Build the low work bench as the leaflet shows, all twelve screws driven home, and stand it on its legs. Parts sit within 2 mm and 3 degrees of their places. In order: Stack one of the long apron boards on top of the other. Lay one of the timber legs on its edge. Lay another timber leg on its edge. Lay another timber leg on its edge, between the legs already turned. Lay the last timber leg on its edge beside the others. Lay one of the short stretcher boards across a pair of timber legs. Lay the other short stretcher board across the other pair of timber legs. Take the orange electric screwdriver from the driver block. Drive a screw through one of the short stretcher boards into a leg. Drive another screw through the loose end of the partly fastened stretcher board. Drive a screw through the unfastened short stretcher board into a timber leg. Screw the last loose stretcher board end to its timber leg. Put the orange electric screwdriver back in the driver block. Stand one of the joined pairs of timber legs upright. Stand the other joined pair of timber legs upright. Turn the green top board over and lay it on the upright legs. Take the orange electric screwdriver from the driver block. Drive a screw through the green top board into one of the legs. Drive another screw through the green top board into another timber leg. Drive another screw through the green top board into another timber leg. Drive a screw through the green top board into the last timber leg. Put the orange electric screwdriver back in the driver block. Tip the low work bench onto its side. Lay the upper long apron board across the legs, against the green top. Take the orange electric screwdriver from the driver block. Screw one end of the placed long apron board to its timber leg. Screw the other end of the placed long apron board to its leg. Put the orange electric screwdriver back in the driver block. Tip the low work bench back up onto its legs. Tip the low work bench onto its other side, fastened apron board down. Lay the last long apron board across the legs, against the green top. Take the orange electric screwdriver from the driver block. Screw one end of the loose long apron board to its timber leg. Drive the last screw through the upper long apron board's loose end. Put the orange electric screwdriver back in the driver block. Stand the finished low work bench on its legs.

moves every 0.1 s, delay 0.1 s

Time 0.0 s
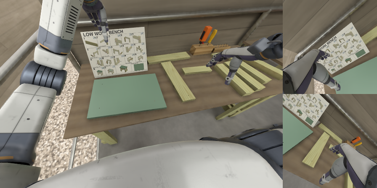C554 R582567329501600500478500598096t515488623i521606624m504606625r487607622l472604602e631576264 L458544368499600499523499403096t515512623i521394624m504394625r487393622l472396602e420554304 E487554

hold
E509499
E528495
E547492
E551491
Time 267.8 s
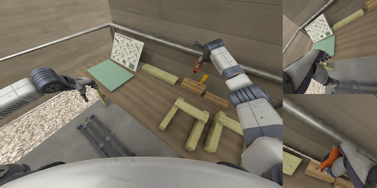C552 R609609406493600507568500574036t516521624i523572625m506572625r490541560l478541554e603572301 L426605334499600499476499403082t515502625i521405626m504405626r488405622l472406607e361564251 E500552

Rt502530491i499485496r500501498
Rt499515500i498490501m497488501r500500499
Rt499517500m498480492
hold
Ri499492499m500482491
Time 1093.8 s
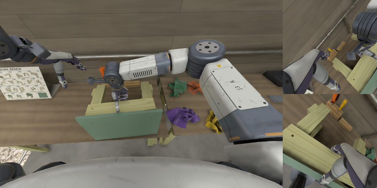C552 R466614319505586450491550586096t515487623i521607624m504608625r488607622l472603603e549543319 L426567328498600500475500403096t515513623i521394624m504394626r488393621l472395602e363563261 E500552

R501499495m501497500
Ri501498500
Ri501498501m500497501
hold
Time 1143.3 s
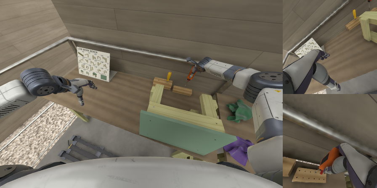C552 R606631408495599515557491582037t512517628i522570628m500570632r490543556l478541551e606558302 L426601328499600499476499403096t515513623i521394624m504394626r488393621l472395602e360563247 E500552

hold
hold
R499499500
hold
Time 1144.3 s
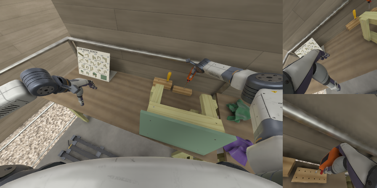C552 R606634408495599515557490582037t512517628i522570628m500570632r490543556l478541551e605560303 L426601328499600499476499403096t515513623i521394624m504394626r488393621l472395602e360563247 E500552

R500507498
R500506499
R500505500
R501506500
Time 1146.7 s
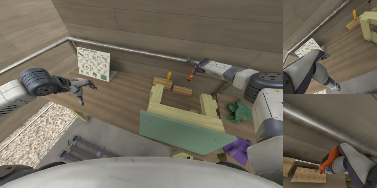C552 R607632408495599515557490582037t512517628i521569628m499570632r490543556l478541551e606558302 L426601328499600499476499403096t515513623i521394624m504394626r488393621l472395602e360563247 E500552

R500477499
R500470500
R500468500
R500469500e505484497
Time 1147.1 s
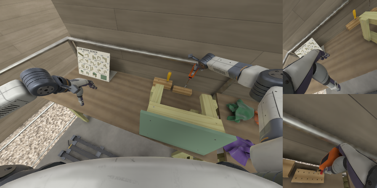C552 R607624408495599515557490582037t512517628i521569628m499570632r490543556l478541551e609554300 L426601328499600499476499403096t515513623i521394624m504394626r488393621l472395602e360563247 E500552

R499480500e502488498
hold
hold
hold
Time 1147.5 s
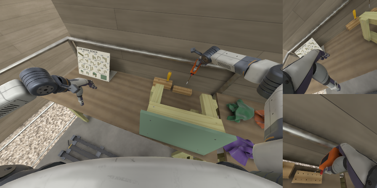C552 R607614408495599515557490582037t512517628i521569628m499570632r490543556l478541551e610550300 L426601328499600499476499403096t515513623i521394624m504394626r488393621l472395602e360563247 E500552

hold
hold
R499493497499499500500
R499486494499498499500
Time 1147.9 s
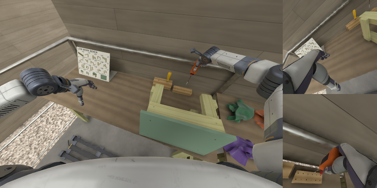C552 R607615408495599515557490582037t512517628i521569628m499570632r490543556l478541551e610550300 L426601328499600499476499403096t515513623i521394624m504394626r488393621l472395602e360563247 E500552

R499474487499496499500
R499465480498493500500
R498456472498491501500
R496452467498490501500e526479469
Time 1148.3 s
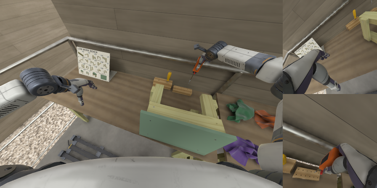C552 R606604402495599513551492586037t512517628i521569628m499570632r490543556l478541551e615546295 L426601328499600499476499403096t515513623i521394624m504394626r488393621l472395602e360563247 E500552

R496451466499489501500e524480469
R497451467498489501500e521483468
R498452467498489501500e518487471
R497453466498489501500e516490472
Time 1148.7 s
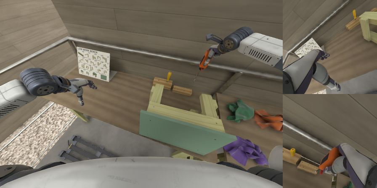C552 R605585389493599510538493592037t512517628i521569628m500570632r490543556l478541551e625538282 L426601328499600499476499403096t515513623i521394624m504394626r488393621l472395602e360563247 E500552

R497454465498488501500e515493471
R497455464498488501500e513494472
R497462459498489502500e513497470
R496471453498489502500
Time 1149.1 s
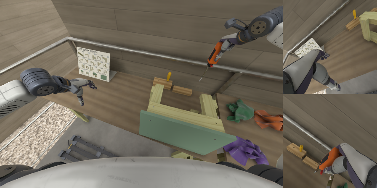C552 R604568374491599507523495597037t512517628i521569628m499570632r490543556l478541551e631535271 L426601328499600499476499403096t515513623i521394624m504394626r488393621l472395602e360563247 E500552

R495482447498489502500
R495489443499488501500
R495494440498488501500
R493496438498488502500
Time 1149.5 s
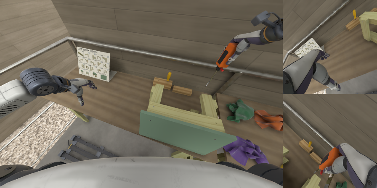C552 R602561353488599504508497600037t512517628i521569628m499570632r490543556l478541551e637538255 L426601328499600499476499403096t515513623i521394624m504394626r488393621l472395602e360563247 E500552

R492497440498489502500
R492497441498489502500
R494497442498489502500
R495497443498488502500e498525464
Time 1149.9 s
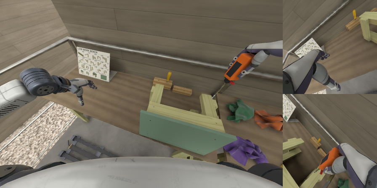C552 R599560328486599500492499600037t513517628i521569628m499570632r490543556l478541551e640547238 L426601328499600499476499403096t515513623i521394624m504394626r488393621l472395602e360563247 E500552

R497499447498489502500
R498501452498490502500
R498505462498492501500
R498507472498494501500
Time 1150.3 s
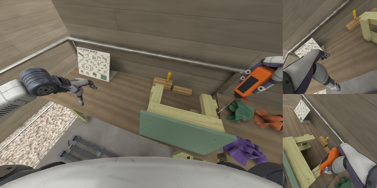C552 R598560307484599497479500598037t513517628i521569628m499570632r490543556l478541551e639557223 L426601328499600499476499403096t515513623i521394624m504394626r488393621l472395602e360563247 E500552

R498508484
R500507492
hold
hold
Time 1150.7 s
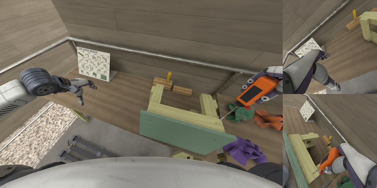C552 R598564301484599495475501597037t513517628i521569628m499570632r490543556l478541551e637562217 L426601328499600499476499403096t515513623i521394624m504394626r488393621l472395602e360563247 E500552

hold
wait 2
R500504499
R500509499
R501512499
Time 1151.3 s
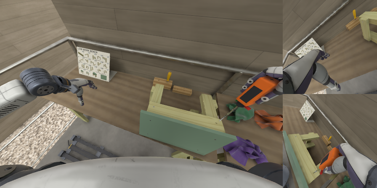C552 R598564301484599495475501597037t513517628i521569628m499570632r490543556l478541551e637562216 L426601328499600499476499403096t515513623i521394624m504394626r488393621l472395602e360563247 E500552

R501512499
R501511498m501487498e497507494
R500509497
R500506498m501487498
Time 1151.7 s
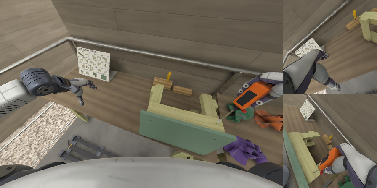C552 R598570301484599495475501597037t513517628i521569628m499569633r490543556l478541551e636564213 L426601328499600499476499403096t515513623i521394624m504394626r488393621l472395602e360563247 E500552

R500505499
hold
hold
hold
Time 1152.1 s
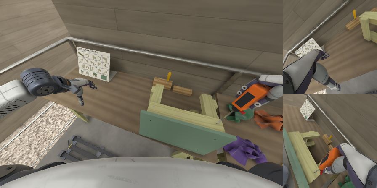C552 R598571300484599495475500597037t513517628i521569628m498569634r490543556l478541551e636565212 L426601328499600499476499403096t515513623i521394624m504394626r488393621l472395602e360563247 E500552

R501500500
R501495501
R501487502
R500479502
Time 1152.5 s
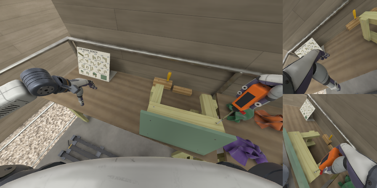C552 R598571300484599495475501597037t513517628i521569628m498569634r490543556l478541551e636565213 L426601328499600499476499403096t515513623i521394624m504394626r488393621l472395602e360563247 E500552

R499479501
R499485501
R500494500
R501501500
